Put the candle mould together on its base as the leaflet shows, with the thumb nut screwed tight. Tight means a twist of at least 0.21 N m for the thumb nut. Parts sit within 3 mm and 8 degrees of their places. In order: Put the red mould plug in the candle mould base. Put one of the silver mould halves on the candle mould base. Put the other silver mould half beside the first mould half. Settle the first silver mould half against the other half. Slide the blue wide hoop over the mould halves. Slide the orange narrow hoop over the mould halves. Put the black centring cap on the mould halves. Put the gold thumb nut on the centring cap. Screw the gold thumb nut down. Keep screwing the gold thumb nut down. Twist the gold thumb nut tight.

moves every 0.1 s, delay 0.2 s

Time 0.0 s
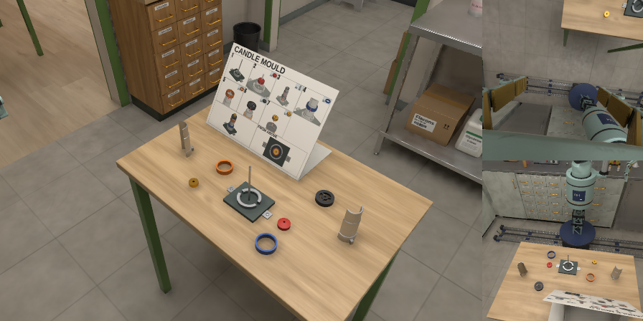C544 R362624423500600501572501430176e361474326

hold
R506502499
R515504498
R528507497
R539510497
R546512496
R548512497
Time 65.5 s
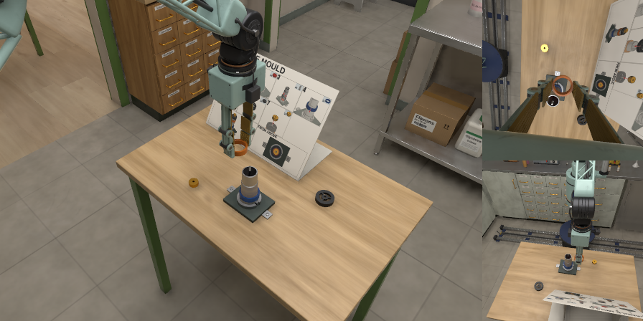C544 R501678451499600501569500572054e440529374

R515505471
R512511477
R506516487
R502517496
R500512500
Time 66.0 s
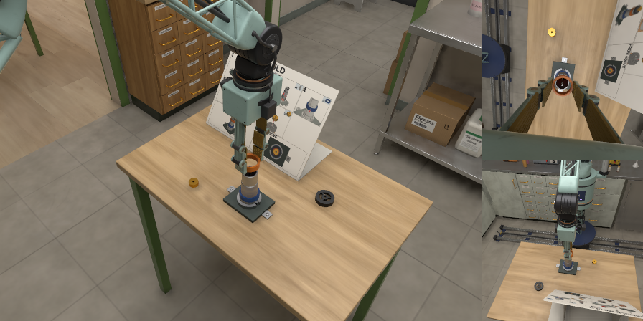C544 R508679438498600501570501572054e445525366

hold
hold
hold
hold
R499500501
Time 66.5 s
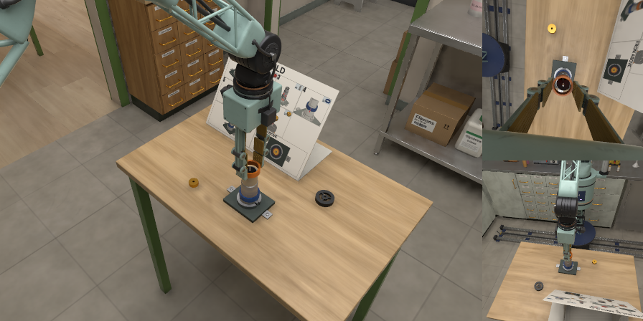C544 R509684437499600500569501572054e446527367

R499501502
R499502502
R500503502
R500504501
R500504500
R500504499
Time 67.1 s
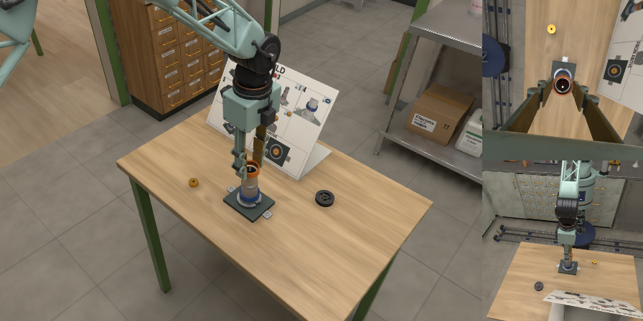C544 R508685438498600500569501572054e446528368

R501504500
R500505500
R500504500
R500504500
R500504500
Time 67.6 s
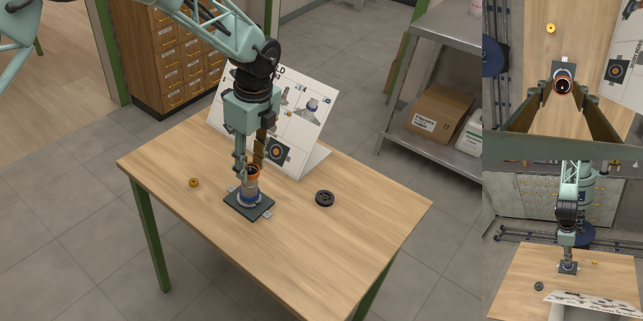C544 R509687438498600500569501572054e447529369

R500505500
R499504500
R500504500
R500504500
R500504500
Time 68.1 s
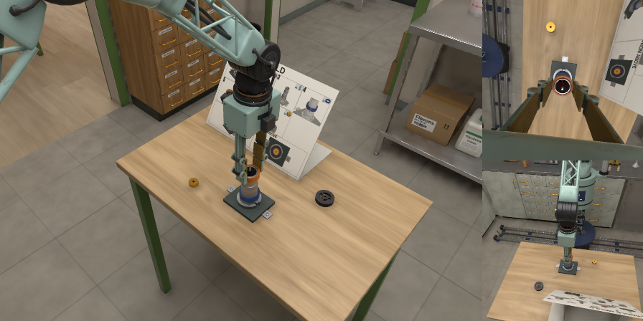C544 R508689438498600500569501572054e447530369

R499504500
R500504500
R500504500
R500504500
R500504500
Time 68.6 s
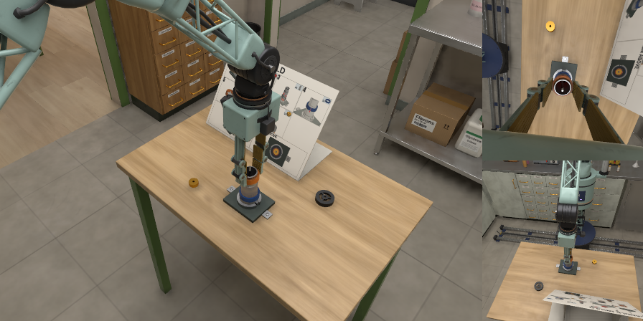C544 R508691438499600500569501572054e448532370

R500504500
R500504501
R500504500
R500504500
R500504500
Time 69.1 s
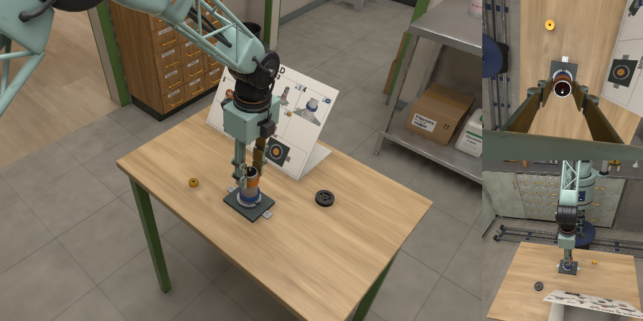C544 R508694438498600500569501572054e449533371

R500503500
hold
hold
R500500500
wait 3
R500500500500500500522
hold
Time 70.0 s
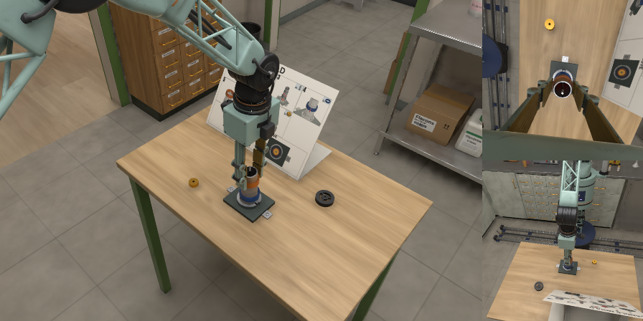C544 R508695438498600500569501572054e449533371

hold
hold
hold
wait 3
R506500495
R513500488
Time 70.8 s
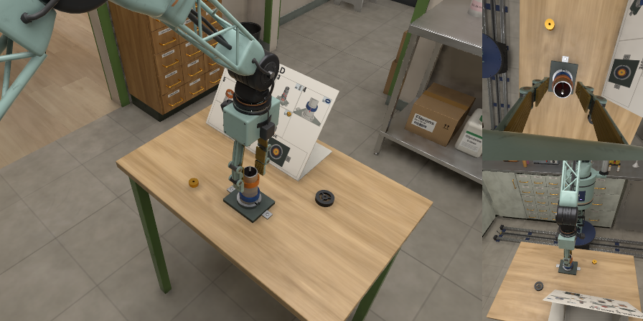C544 R508695438498600500569501572076e449533371

R522499480
R527498477500501499500
R533499481500504499500
R537501488500508500500
R539504493500511500500
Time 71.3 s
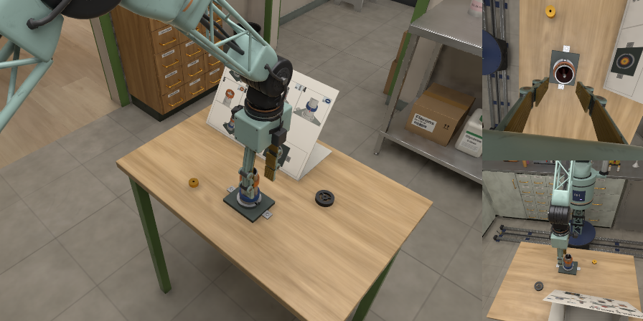C544 R517694431499600500570501572076e453533366

R539505495500512499500
R537506503500512499500
R537511510500512499500
R536513516500512499500
R535512517500513498503
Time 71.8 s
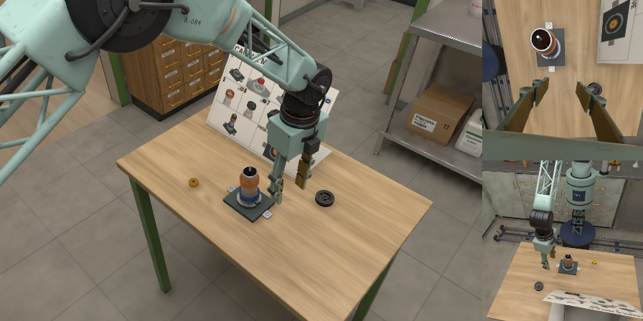C544 R537696427498600500582502557076e465543364

R535511517500513498503
R534513516501513498503
R533515516501512498503
R529517516501509498495
R520519514501505498500
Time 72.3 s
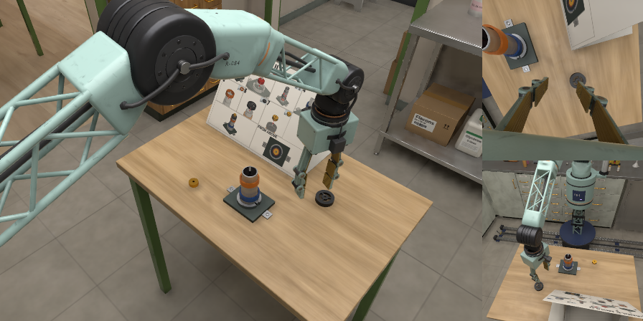C544 R555702435497600499593503536079e475565368

R511518510
R504511506502500498505
hold
hold
hold
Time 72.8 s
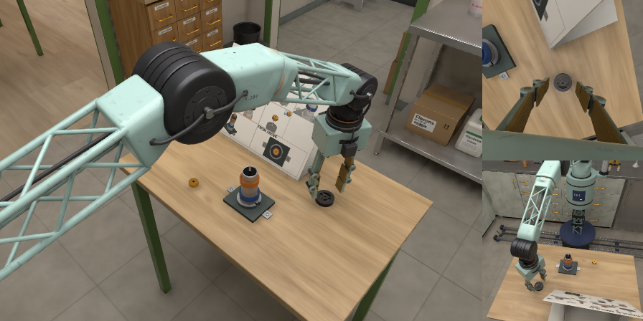C544 R565710441498600500596502528074e481582371

R500500500500500499500
hold
hold
hold
R500504500500500500503
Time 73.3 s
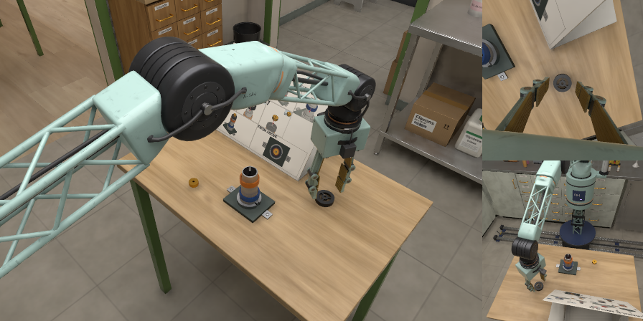C544 R565710441499600500596501528074e480580371

R500509500500500500496
R501514499
R501516499500500500491
R500514499
R500511500
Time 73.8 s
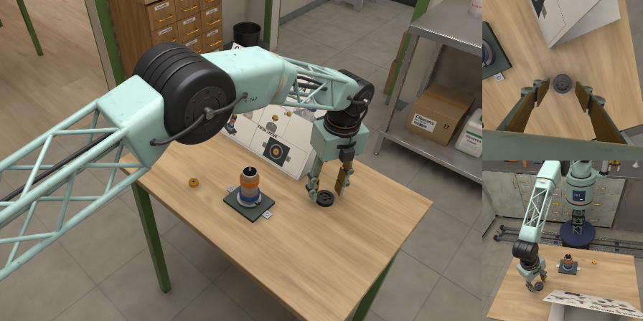C544 R565714441499600500596501528069e481583372

R500505500
hold
hold
R500500500500500500481
hold
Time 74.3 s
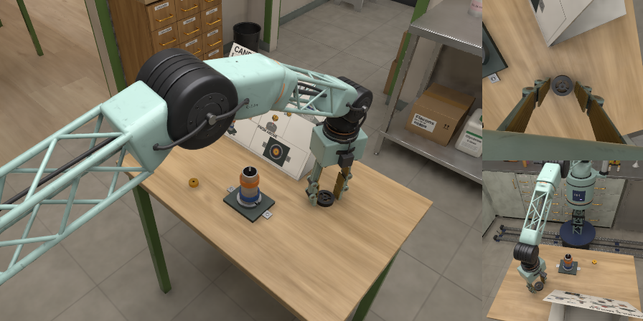C544 R565718441499600500596501528068e481585372

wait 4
R500500500500500500492
hold
hold
R497492499
R495484498
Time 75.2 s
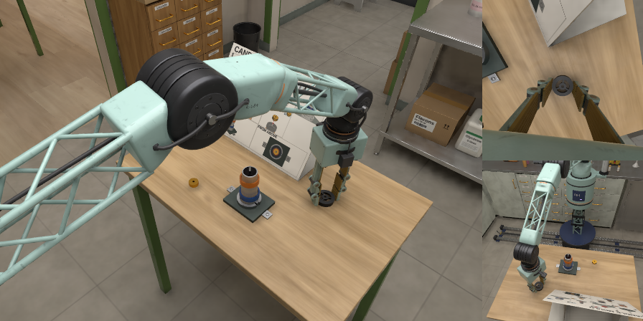C544 R565718441499600500596501528055e481585372

R491473496
R489468495
R486465495499501501500
R484467496499503501500
R479472497499507501500
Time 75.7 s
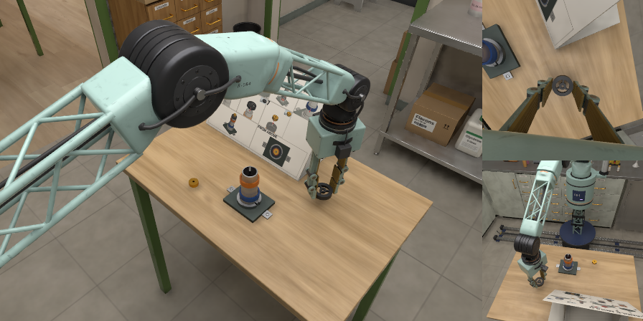C544 R561707439500600501596499528055e478574370

R474475498499511501500
R471476499499513501500
R470476499499513502500
R469476499499512502500
R469475499499512502500
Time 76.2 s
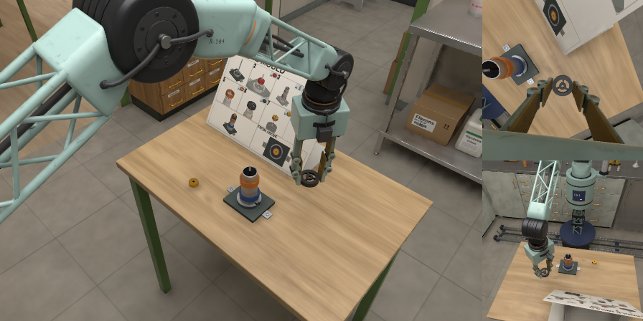C544 R548692438501600501599499511055e469554368

R471476499499513502500
R472477499499513502500
R471480499499512502500
R469484499499510502500
R467490499500508501500
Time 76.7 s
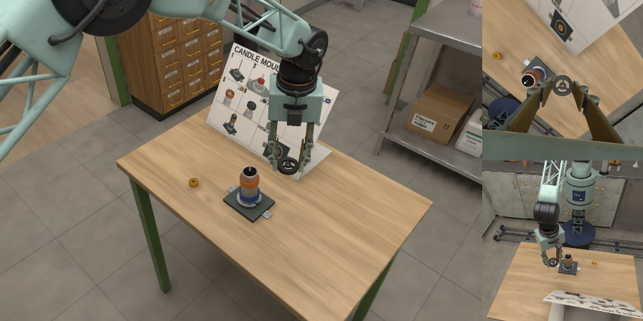C544 R533681437501600502599499489055e458538366

R465496500500506501500
R463498501499505501500
R465499502499505502500
R475504501499503502500
R488508500
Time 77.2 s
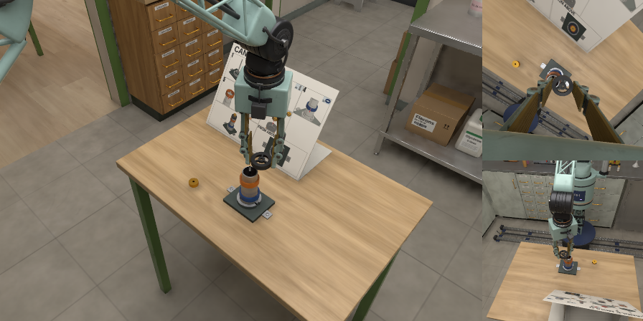C544 R513676437501600502597500474055e447526365

R497507500
R499502500500501501500
R500499500
hold
hold
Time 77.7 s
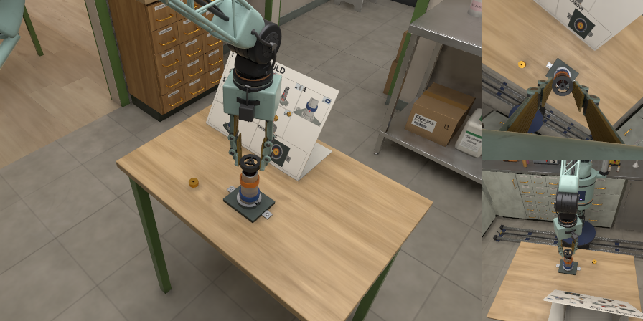C544 R508678437499600501596501471055e445525366

R500501500
R499502501
R499503502
R499503503
R500504502
R500505501
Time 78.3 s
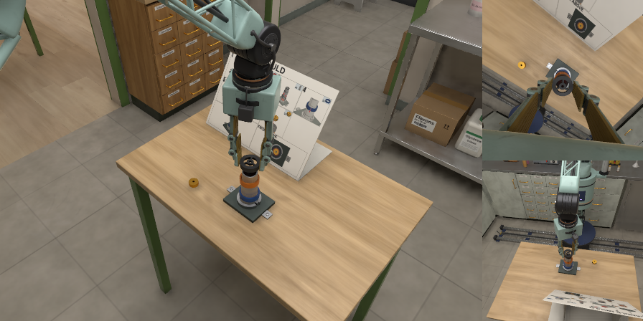C544 R508679437499600501596501471055e445525366

R500504500
R499504500
R500504500
R500505500
R500505500
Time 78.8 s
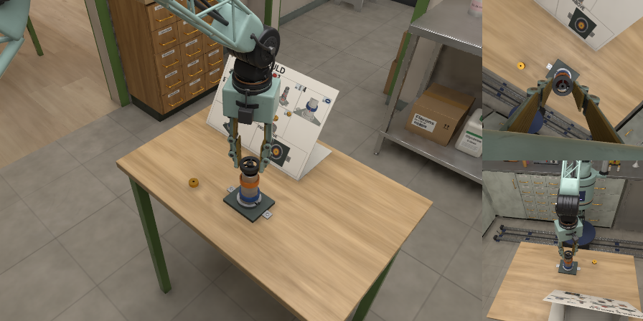C544 R508681438499600501596501471055e445526367

R500504500
R500505501
R499507501
R500500501
hold
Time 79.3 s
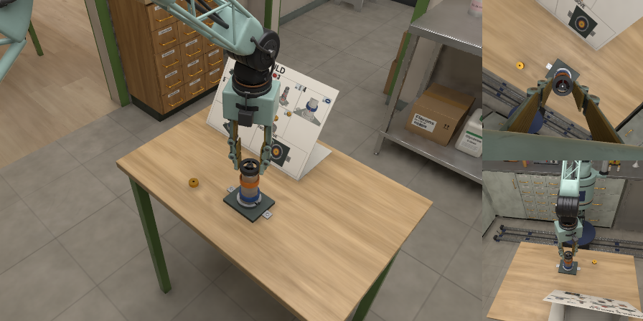C544 R508683438499600501596501471055e445527368

hold
R500500501
hold
hold
hold
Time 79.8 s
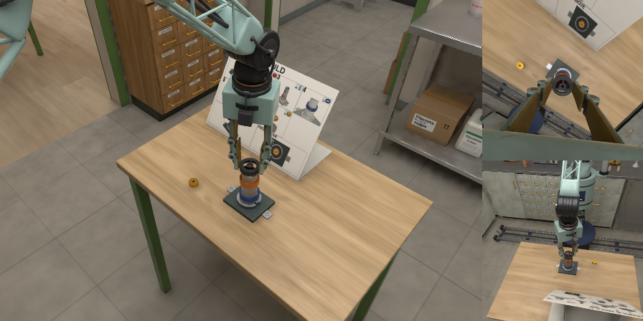C544 R508683438499600501596501471055e445527368

hold
R500501500
R500503500
R500504500
R500505500
R499503500
R499503500
R500503500
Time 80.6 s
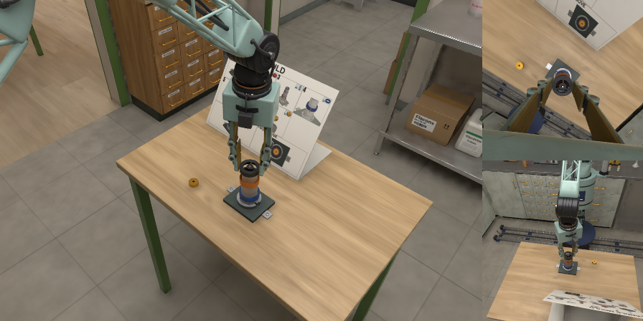C544 R508684438499600501596501471055e446527368

R500504500
R500503500
R500503500
R500503500
R500503500
